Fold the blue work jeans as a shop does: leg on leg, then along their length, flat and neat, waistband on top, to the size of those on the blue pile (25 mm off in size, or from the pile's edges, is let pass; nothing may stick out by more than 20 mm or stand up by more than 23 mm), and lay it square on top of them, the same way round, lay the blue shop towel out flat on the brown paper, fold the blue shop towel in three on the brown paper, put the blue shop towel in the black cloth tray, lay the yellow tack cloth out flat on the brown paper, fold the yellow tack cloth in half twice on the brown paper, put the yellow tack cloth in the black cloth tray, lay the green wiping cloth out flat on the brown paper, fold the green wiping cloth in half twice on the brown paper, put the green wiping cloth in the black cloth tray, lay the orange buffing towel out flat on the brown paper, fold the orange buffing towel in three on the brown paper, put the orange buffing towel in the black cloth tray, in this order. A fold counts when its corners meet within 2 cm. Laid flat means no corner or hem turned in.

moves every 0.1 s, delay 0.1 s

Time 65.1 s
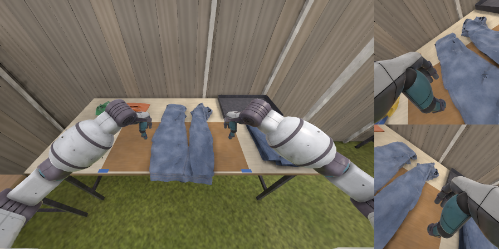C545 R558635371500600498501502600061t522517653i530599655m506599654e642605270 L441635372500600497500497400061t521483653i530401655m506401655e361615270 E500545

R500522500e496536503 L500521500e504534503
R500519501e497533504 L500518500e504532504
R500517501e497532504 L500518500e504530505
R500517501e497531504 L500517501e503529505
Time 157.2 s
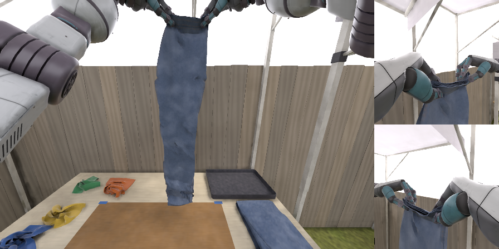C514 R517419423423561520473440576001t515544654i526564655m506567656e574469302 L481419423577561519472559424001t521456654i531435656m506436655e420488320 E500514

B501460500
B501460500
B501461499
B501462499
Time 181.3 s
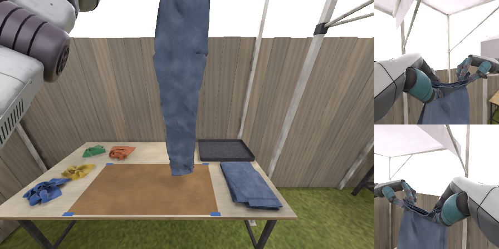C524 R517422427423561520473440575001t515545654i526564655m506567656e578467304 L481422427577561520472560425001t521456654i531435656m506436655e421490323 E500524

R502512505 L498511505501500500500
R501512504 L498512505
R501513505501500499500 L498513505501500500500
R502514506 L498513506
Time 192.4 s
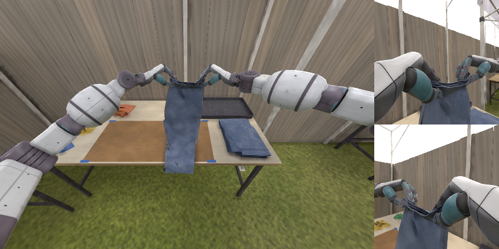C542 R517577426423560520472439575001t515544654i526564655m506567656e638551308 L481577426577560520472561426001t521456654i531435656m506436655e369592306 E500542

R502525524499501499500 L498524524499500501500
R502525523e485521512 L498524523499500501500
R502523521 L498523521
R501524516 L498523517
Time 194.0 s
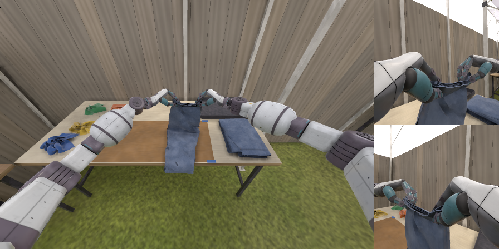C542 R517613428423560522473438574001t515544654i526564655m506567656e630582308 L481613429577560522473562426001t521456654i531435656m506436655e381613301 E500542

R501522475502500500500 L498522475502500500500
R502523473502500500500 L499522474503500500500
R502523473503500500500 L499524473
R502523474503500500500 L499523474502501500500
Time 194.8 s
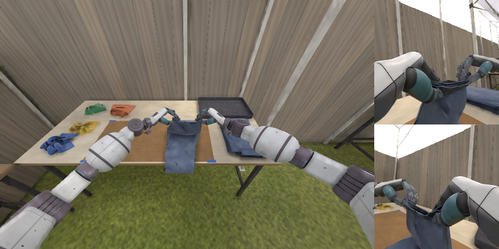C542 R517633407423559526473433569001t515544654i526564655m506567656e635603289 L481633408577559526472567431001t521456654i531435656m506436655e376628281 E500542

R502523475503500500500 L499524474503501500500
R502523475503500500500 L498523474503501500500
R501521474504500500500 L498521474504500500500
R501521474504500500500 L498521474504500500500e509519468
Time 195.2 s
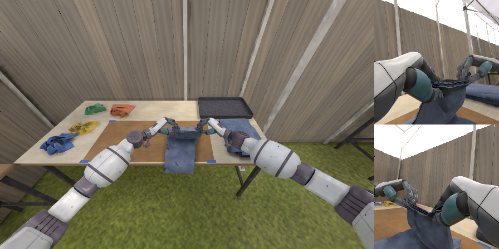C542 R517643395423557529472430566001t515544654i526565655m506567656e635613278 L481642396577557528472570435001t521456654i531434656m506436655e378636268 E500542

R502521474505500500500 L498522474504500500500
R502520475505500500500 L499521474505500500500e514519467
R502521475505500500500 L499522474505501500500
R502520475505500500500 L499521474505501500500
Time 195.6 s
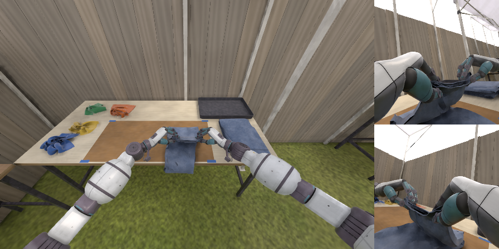C542 R517652385423555532472426561001t515544654i526565655m506567656e633624265 L481651386577555533472575440001t521456654i531434656m506436655e383645254 E500542

R502520477505500500500 L499520475505500500500
R502512486 L499512484e508508481
R502504495
hold
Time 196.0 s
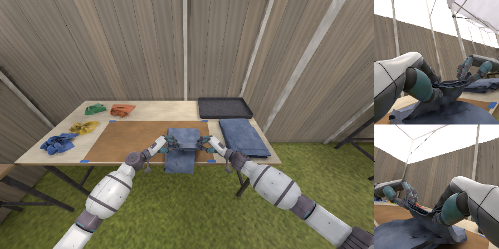C542 R517658377423553536472422556001t515544654i526565655m506567656e630631255 L481657378577553536472578444001t521456654i531434656m506436655e389651242 E500542

R501502501
hold
hold
hold
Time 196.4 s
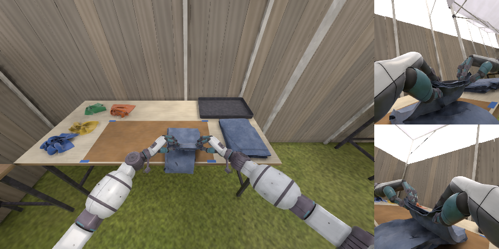C542 R517658377423553535472422556001t515544654i526565655m506567656e630632254 L481658378577553536472578444001t521456654i531434656m506436655e389651242 E500542

hold
R502506491503501499500 L499506490503500500500
R502511481506501499500 L499512480506500500500
R502514475508500500500 L499515474507500500500
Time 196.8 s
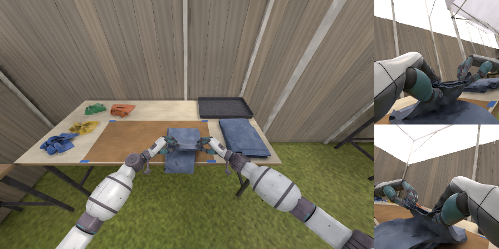C542 R517660374424553537472421554001t515544654i526565655m506567656e629633251 L481660375577552537472579446001t521456654i531434656m506436655e391652239 E500542

R501511476509500500500 L499512475508501500500
R501513477508500500500 L498514477508501500500
R501514478507500500500e486515471 L498514478508500500500e518507474
R502513481507500500500 L499513480507500500500
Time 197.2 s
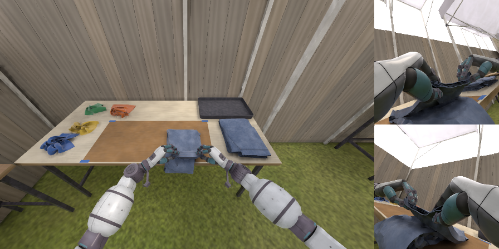C542 R517665364423548543472415544001t515544654i526565655m506567656e624640239 L481665365577547543472585456001t521456654i531434656m506436655e401657227 E500542

R501511483506500500500 L499511482506500500500
R501510484506500500500 L499511483505500500500
R502510485506500500500m500488494 L499511484506501501500
R502510485506500500500 L499511484506501501500
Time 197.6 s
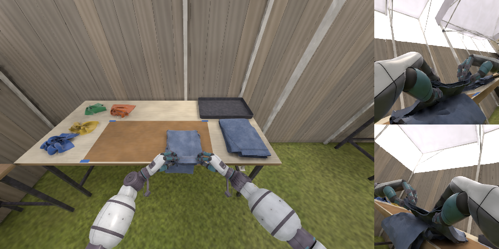C542 R517670357423543547472411536001t516544654i526565655m506567656e619645230 L481670358577543547472589464001t521456654i531434656m506436655e408660218 E500542

R501510485506500500500 L499510484506500500500
R501510485506500500500t509534488 L499511483505500500500
R501509486505500500500m502488494 L499510485505500500500
R501505492503500500500 L499506490
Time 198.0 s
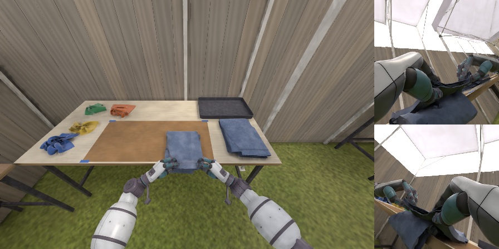C542 R517674351423539551472408528001t516544654i525565655m504567656e615647223 L481674352577539551472592472001t521456654i531434656m506436655e414661212 E500542

Ri503479491 L499502496501501500500
R501500500
R501501500t508534487
hold
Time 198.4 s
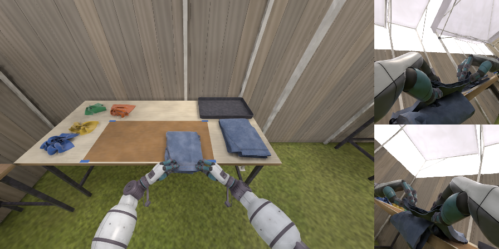C542 R517675349423538551472408527000t518545655i532564655m505567656e614648221 L481675350577538551472592474001t521456654i531434656m506436655e416661210 E500542

L500500499
hold
hold
hold
R500502496502500500500 L500503496502500500500
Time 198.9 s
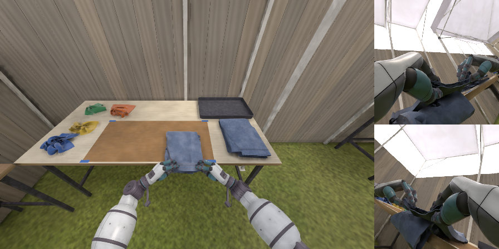C542 R517675349423538551472408527000t519545655i533564655m505567656e614648221 L481675350577538551472592474001t521456654i531434656m506436655e415661210 E500542

R500505493503500500500 L500506492503500500500e503500495
R501507491503500500500 L501507490503500500500
R500507491503500500500 L500506491503500500500
R500508491503500500500 L500508491503500500500
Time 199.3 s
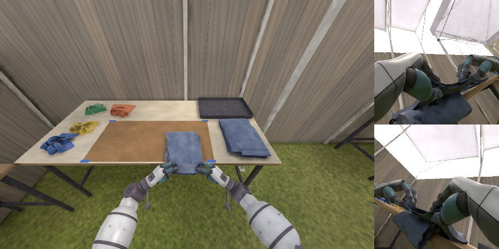C542 R517677347423536553472407523000t519545655i533564655m505567656e612649219 L481677348577536553472593477001t521456654i531434656m506436655e417661209 E500542

R500506493503500500500 L500507492503500500500
R500503496 L500504495
hold
hold
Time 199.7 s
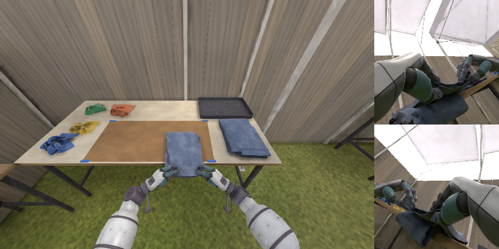C542 R517679344423534554472406520000t519545655i533564655m505567656e610650217 L481679345577534554472594481001t521456654i531434656m506436655e420662207 E500542

hold
L500500500t503471489i498519492
Lt501489497i499501499m500493500
Lt499526503i499474504m499461504
Lt500549500i500449501m500446501
Lt501554498i498443497m500454499
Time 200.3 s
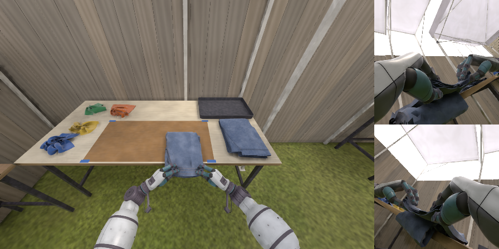C542 R517679344423534554472406520000t519545655i533564655m505567656e610650217 L481679345577534554472594480027t521465656i531421659m505414658e419662207 E500542

Lt501535496i499464495m501477497
Li498484496m500487497
hold
Li500499500
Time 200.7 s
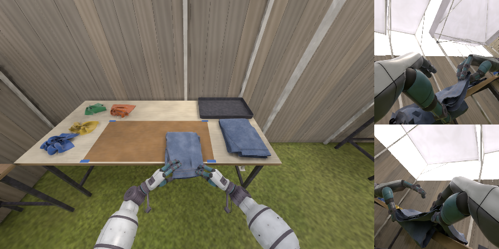C542 R517679344423534554472406520000t519545655i533564655m505567656e610650217 L481679345577534554472594480115t522511653i530374654m506377655e419662207 E500542

hold
hold
hold
L500508498501494499500
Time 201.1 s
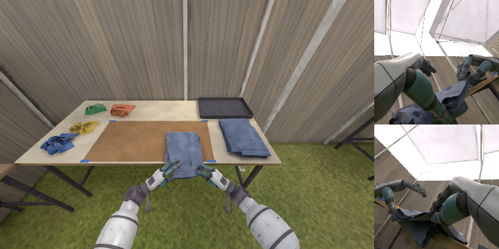C542 R517679344423534554472406520000t519545655i533564655m505567656e610650217 L481679345577534554472594480117t522511653i530374655m506374654e419662207 E500542

L499516495502488497500
R501500499 L499519493503485497500
L501516496503486497500e540501483
L502511506502491498500
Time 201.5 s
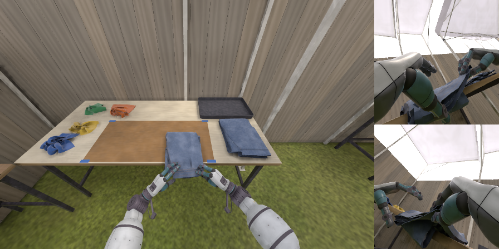C542 R517679344423534554472406520000t519545655i533564655m505567656e610650217 L480685344568529567479596480117t522511653i530374655m506373654e431662200 E500542

L502506517
L503502522
R500501500 L503503521
L504501520e499503519
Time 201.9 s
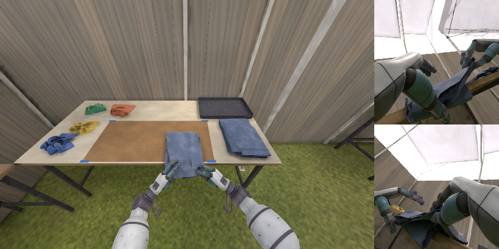C542 R517679344423534554472406520000t519545655i533564655m505567656e610650216 L481688351565527571482596480117t522511653i530374655m506373654e439664203 E500542

L504501520
L503502520
L502502519
L501496512
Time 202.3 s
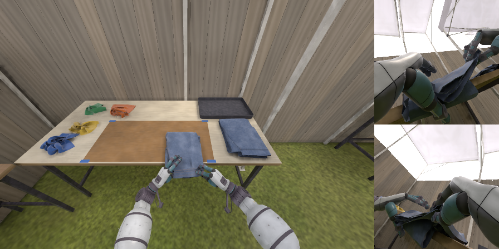C542 R517679344423534554472406520000t519545655i533564655m505567656e610650217 L483689360565527571482596480117t522511653i530374655m506373654e439665213 E500542

L501490505
L500488501e495500496
L500489500
L500489501
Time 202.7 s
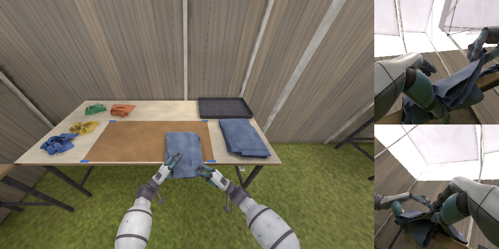C542 R517679344423534554472406520000t519545655i533564655m505567656e610650216 L483685362565528571481596479117t522511653i530374655m506373654e439665215 E500542

L500488501t499499500
L500490499
L500491497
L500490496
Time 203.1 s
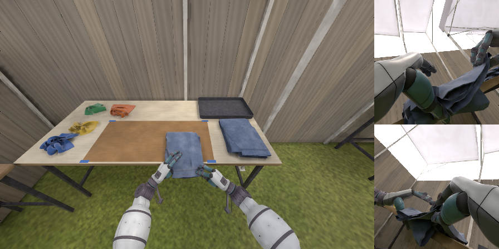C542 R517679344423534554472406520000t519545655i533564655m505567656e610650216 L483680362565528571481596479117t522511653i530374655m506373654e438665213 E500542

L500490496
L500491496
L500492496e496498494
L500495497
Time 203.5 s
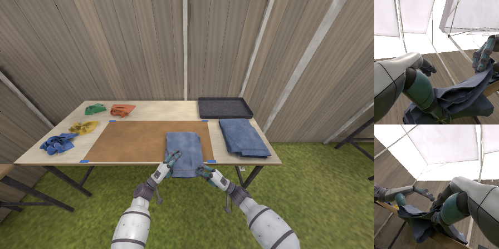C542 R517679344423534554472406520000t519545655i533564655m505567656e610650216 L483676360564528571481596480117t521511653i530374655m506373654e437665210 E500542

Lt499498500
hold
hold
hold
hold
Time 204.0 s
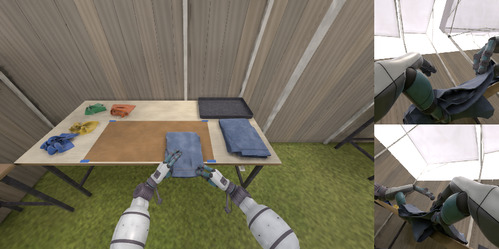C542 R517679344423534554472406520000t519545655i533564655m505567656e610650217 L483675360565527571482596480116t521510652i530374655m506373654e436664210 E500542

Lt500499500
L500500499t500493502i500503500m500504500
L500501499t500490501i500506500m500507500
L500502498t500487501i500509500m500510500
L500503498t500489500i500510500m500511500
L500503498t500490500i500510500m500511500
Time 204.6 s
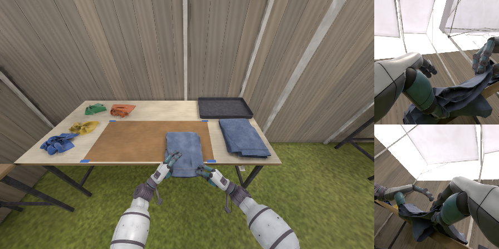C542 R517679344423534554472406520000t519545655i533564655m505567656e610650217 L483676359565527571481596480097t522500654i530382655m506382654e436664210 E500542

L499502498t500490500i500510500m500511500
L499502499t500488500i500510500m500511500
L500503499t500489500i500511500m500511500
L500503498t500490500i500511500m500511500
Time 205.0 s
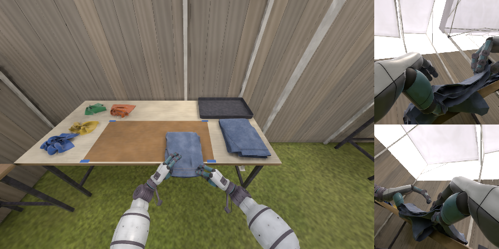C542 R517679344423534554472406520000t519545655i533564655m505567656e610650217 L483677359565527571481596480073t522489654i530395655m506396654e437664209 E500542

L500503498t500491500i500510500m500505500
L500503498t500493500i500504500m500505500
L499503498t500498500i500503500m500503500
L499503498t500497500
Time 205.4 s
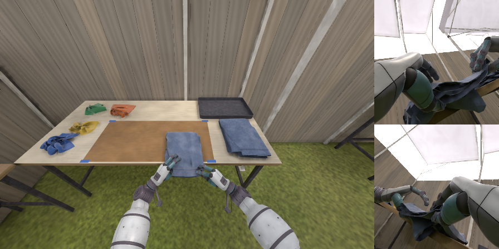C542 R517679344423534554472406520000t519545655i533564655m505567656e610650217 L483679358565527571481596480056t522481654i530405655m506404654e437664209 E500542

L500502498t500499500i500504500
L500502498t500494499i500506499m500502500
L499502498t500497500i500500499m500501500
L499502499i500498500m500499500
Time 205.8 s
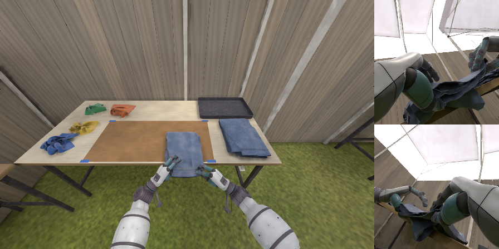C542 R517679344423534554472406520000t519545655i533564655m505567656e610650217 L482680357565527571481596480050t522479653i530410654m506407654e437664208 E500542

Lt500499500m500499500
L500500500
Lt500498499
hold
L500500499t500495500i500504500m500503500
L500501498i500505500m500505500
L499502497i500506500m500505500
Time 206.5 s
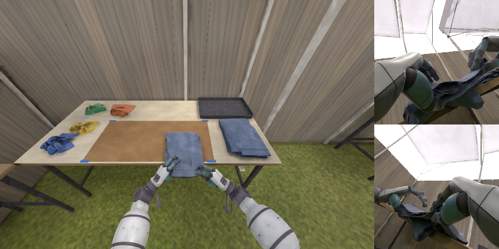C542 R517679344423534554472406520000t519545655i533564655m505567656e610650217 L482680357565527571481596480050t522478653i530407655m506406654e438664208 E500542

L499502497t500495500i500506500m500505500
L499502497t500495500i500506500m500505500
L499502497t500495500i500506500m500505500
Lt500495500i500506500m500505500
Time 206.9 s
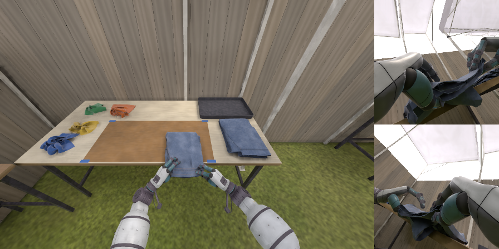C542 R517679344423534554472406520000t519545655i533564655m505567656e610650217 L482681356565527571481596480039t522473654i530415655m506413654e438664207 E500542

L499501498t500494500i500506500m500505500
L499501497t500494500i500506500m500505500
L499502497t500493500i500506500m500505500
L499501498t500493499i500506500m500505500
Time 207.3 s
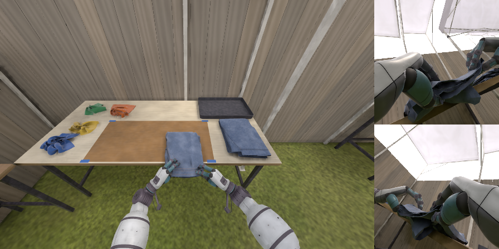C542 R517679344423534554472406520000t519545655i533564655m505567656e610650217 L482682355565528571481596480028t522469654i530422655m506419654e438664206 E500542

Lt500492499i500506500m500505500e497500498
Lt500492499i500507499m500505500
Li500508499m500505500
Lt500498499i500508499m500506499
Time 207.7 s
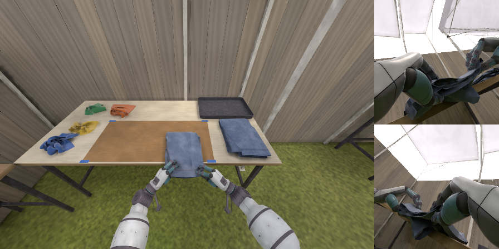C542 R517679344423534554472406520000t519545655i533564655m505567656e610650216 L481682354565528571481596480018t521464654i530427655m506425655e437664206 E500542

Li500508499m500506499
Li500503499m500506499
Lm500506500
Lm500506499
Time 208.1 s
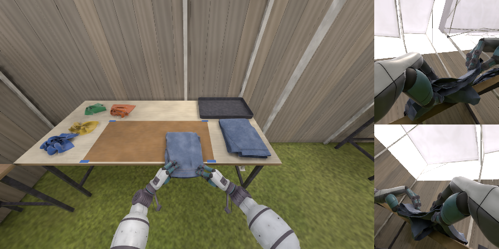C542 R517679344423534554472406520000t519545655i533564655m505567656e610650216 L481682354565528571481596480016t521467654i530432656m506430655e437664206 E500542

Lm500506499
Lm500507499
Lm500507499
Lt501488498i500507498m501504498
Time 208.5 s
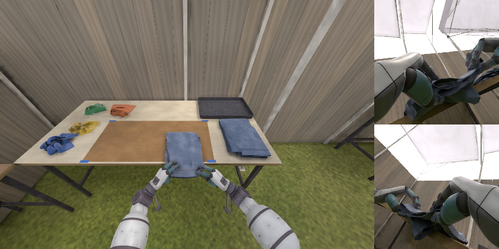C542 R517679344423534554472406520000t519545655i533564655m505567656e610650216 L481682354565527571481596480015t521467654i530431655m505433656e437664206 E500542

Lt501478495i499513495m501506496
Lt503469490i499519492m501509494
Lt502470490i499518492
Lm501510495
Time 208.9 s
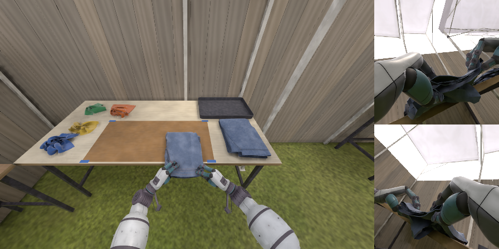C542 R517679344423534554472406520000t519545655i533564655m505567656e610650216 L481682354565527571481596480009t522464654i529434654m506434655e437664206 E500542

L500500499
R500500500t505531489i496483493m501490495 Lt502472491i500518493m501511495
Rt503506499i498506502m500510501
Rt502467502i499539504m500536502
Rt504450499i500557500m501551499 Lt502471490i498518492m501512494
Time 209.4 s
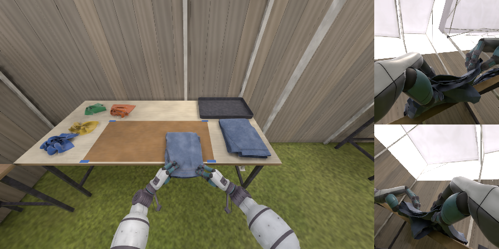C542 R517679344423534554472406520005t518545655i532568656m505572657e610650216 L481682354565527571481596480008t522463653i531434655m506434655e437664206 E500542

Rt503449498i498550497m501542498
Rt501464494i498525496
Rt500485497i498511497m500513498
Rt499495499 Li503518493
